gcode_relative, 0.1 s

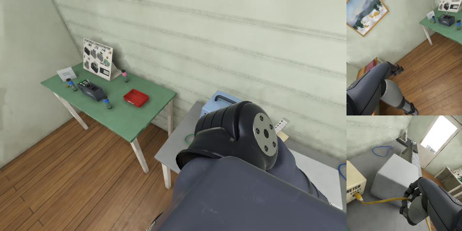R -158 -572 168, -18 -11 -98, -98 11 17, 0, tips 17 41 107, 19 51 108, 7 45 63, -11 43 56, -22 42 51. L 430 217 564, 0 0 -100, -100 0 0, 96, tips 15 12 123, 21 -106 124, 4 -106 125, -13 -107 122, -28 -104 102. Base. Head -58 50. Camera 91 -67 833, 34 -54 -77, -85 -53 0

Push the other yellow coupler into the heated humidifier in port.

T1 G91 G1 X0.0 Y-0.3 Z1.1 A0.0 B0.0 C0.0 S0.1
T2 G91 G1 X0.1 Y0.2 Z1.5
